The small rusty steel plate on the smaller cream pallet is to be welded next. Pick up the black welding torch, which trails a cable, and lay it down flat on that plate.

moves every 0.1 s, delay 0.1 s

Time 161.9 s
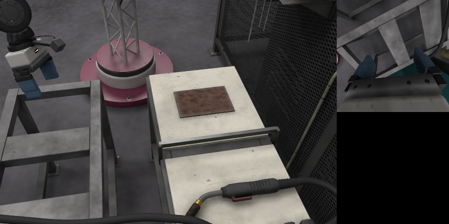C547 R416637395523594475490476403094e417460494

hold
R504500499
R510501496
R521503492500499499500
R533504489500498498500
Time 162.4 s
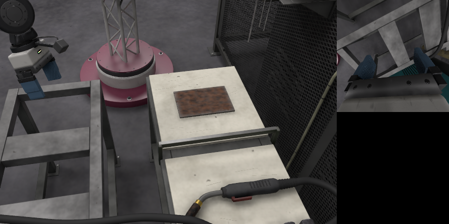C547 R419637394524594475491476403094e418460494

R544505486500498497500
R550505483500498497500
R553506482500497497500
R554506481500496496500
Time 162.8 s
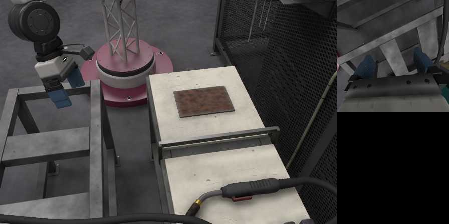C547 R438640388528593476493477403094e426464490

R554506481500496496500
R554507482500496496500
R554506482500496497500
R554506482500496497500
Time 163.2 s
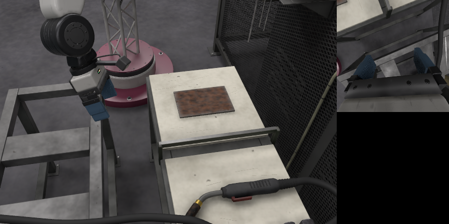C547 R462642380534591478497477403094e438469484

R554505482501496497500
R554506481501496498500
R554506482501496499500
R553507482502496499500
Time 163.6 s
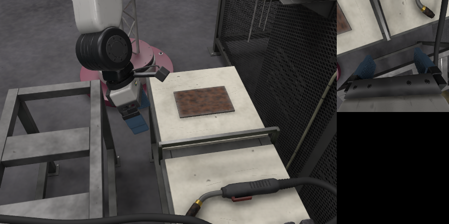C547 R485645373538591481503479402094e450476479

R553506481502496499500
R553506482501496499500
R554506482501496499500
R553506482501496499476
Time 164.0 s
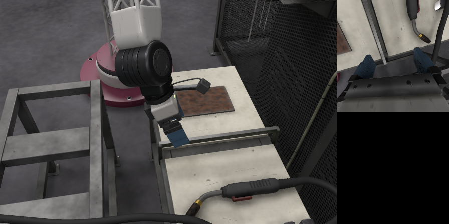C547 R508648365540591486508481402094e462484473

R553507482501496499500
R553508482501497499500
R552511482501497499500
R552513481501498499500
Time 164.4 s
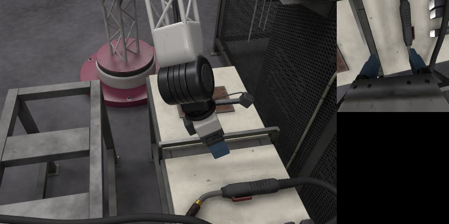C547 R531651358541591490513484402070e475493469

R550517482502498500500
R546519482
R538520485501499499500
R527518488
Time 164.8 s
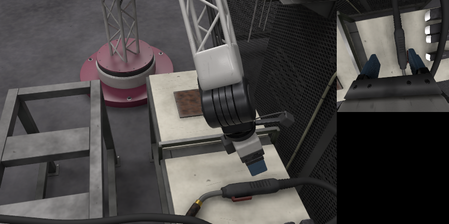C547 R552658351541591494516486402070e487508464

R516514492
R508509496
R503504498
R501502499
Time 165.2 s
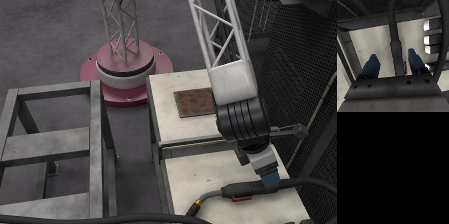C547 R558663348542590494516486402070e491517461

hold
hold
R500501500
R499505498
R499510496
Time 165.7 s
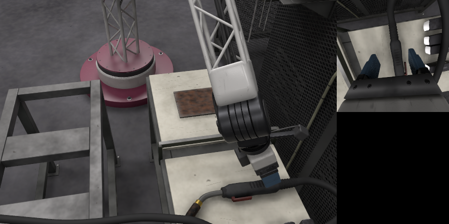C547 R558664348542590494516486402070e491517461

R500518493500501500500
R500524492500501500482
R500525494
R500519496
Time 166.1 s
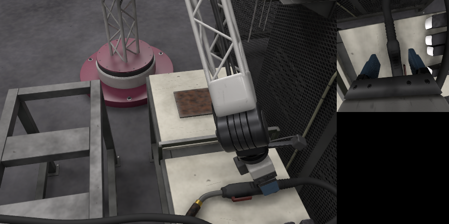C547 R558671345542591494515486402070e492524458

R500513498
R500509499
R501505499
R500503500
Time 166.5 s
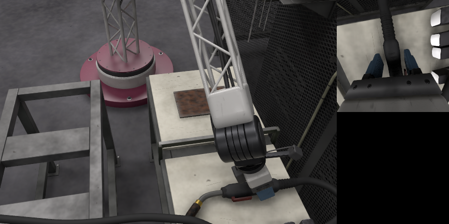C547 R558677344542590494515486402052e492530457

hold
R500500500500500500460
R500500500500500500460
R500500500500500500460
hold
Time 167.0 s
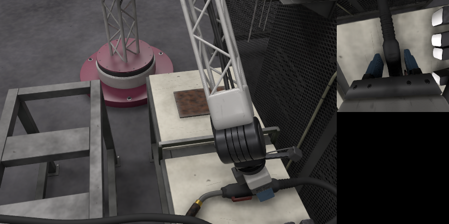C547 R558678344542590494515486402051e492530457

R500500500500500500463
R500501500
hold
hold
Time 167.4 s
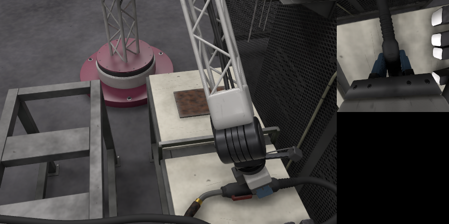C547 R558678344542591494515487402033e492530457

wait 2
R500500505
R500497511
R500492519
R499483524
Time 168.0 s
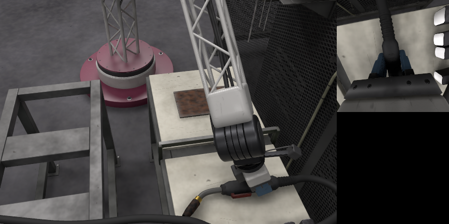C547 R558678346542590494514487402033e492528457

R499467522
R498452519
R498445519500502500500
R497448523500504500500
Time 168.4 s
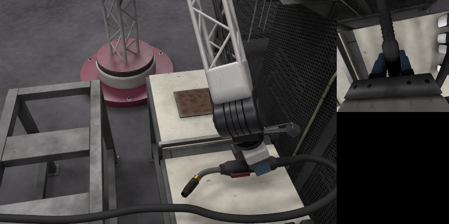C547 R557666356542591494514487402033e492514464

R495458534501506500500
R494469545502507500500
R494481552502508499500
R493489555501508499500
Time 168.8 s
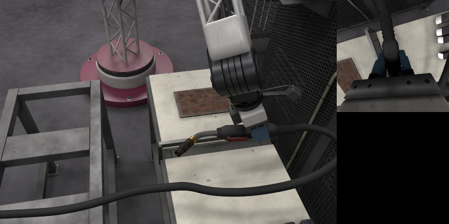C547 R555650370541591493505490401033e490493475

R492494556502509500500
R492495556502509501500
R492498555502509500500
R493502555501508500500
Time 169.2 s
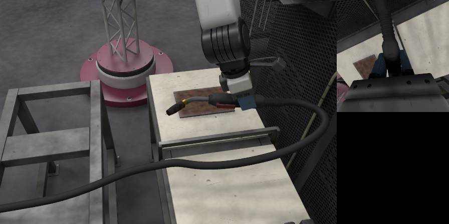C547 R551647394540591491491494401033e489479486

R493512552501507500500
R494523546501506500500
R495536534
R497541521499502501500
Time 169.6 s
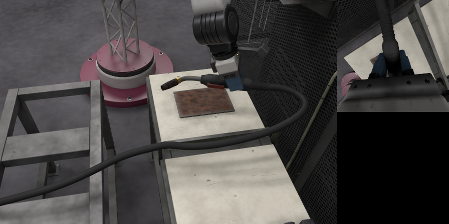C547 R548653415540591489480497402033e490475495

R498536511
R498526504499501500500
R499515500
R499508500
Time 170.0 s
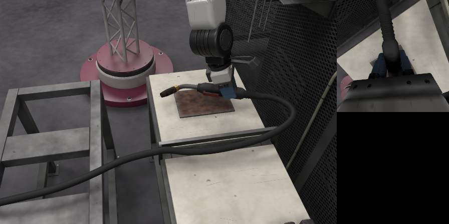C547 R547669421539592489480497402033e492486492

hold
hold
hold
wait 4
R500502500500501500500
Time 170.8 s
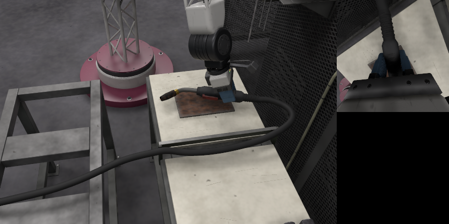C547 R547671421539591489480497402033e492488492

R500506499
R500508499501502500500
R501508499502502501500
R500507499
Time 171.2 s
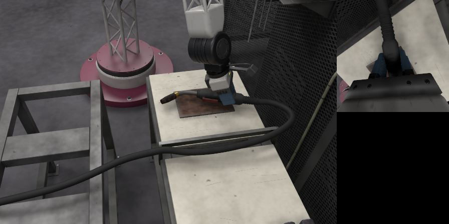C547 R547674421541591490479498402033e492490491

R500506499
R499503500
R499503501502501502522
R500502500
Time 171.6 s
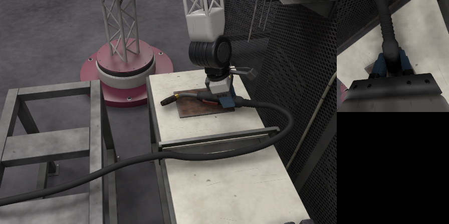C547 R547676421539592491478499402033e493492490

hold
hold
hold
R500501501
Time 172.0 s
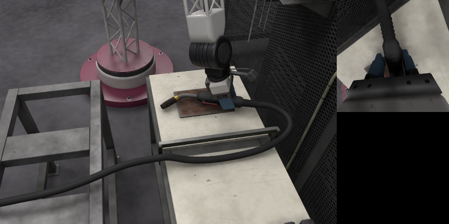C547 R547677420539592491478500402051e494492489

hold
hold
hold
hold
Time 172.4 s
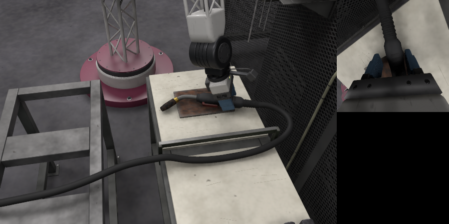C547 R547677421539592491478500403055e494492489

hold
hold
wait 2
R500500500500500500460
R500500500500500500460
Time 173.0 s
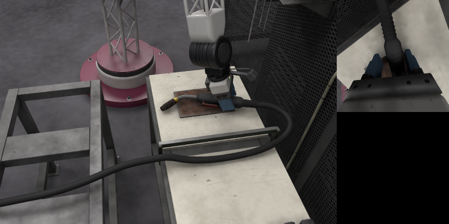C547 R547677421539592491478500403055e494492489

R500500500500500500460
R501500500500500500460
R500500501500500500462
R500500500
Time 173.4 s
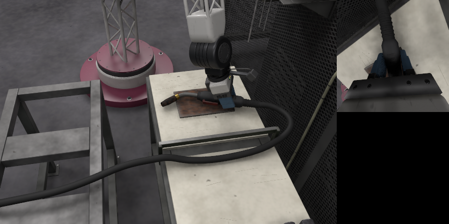C547 R548677421539592491478500402033e494492489

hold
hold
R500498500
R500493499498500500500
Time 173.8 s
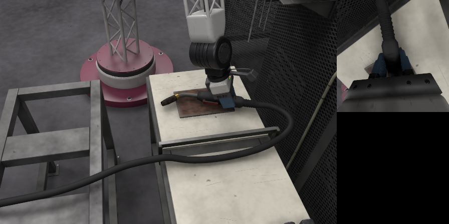C547 R548677421539592492478500402033e494492489

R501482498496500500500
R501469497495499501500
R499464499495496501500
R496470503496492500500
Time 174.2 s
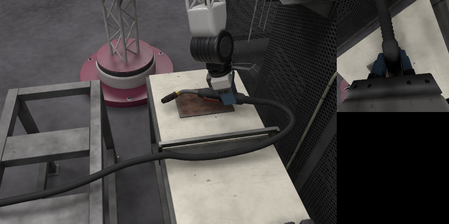C547 R548670420539592489479497402038e493487491

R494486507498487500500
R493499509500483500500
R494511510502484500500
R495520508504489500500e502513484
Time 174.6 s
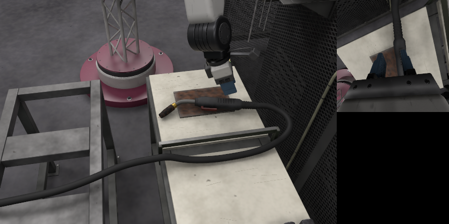C547 R546663422540591493497493400038e490481495

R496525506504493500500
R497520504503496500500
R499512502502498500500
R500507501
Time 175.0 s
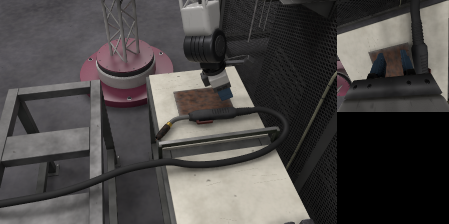C547 R544671425541591502509498400034e491487489

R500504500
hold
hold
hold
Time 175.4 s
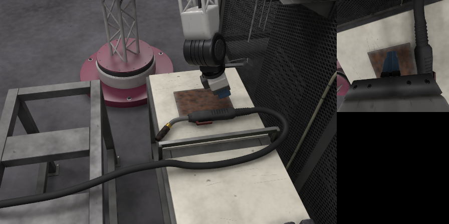C547 R544673425541591503509499400000e491489488

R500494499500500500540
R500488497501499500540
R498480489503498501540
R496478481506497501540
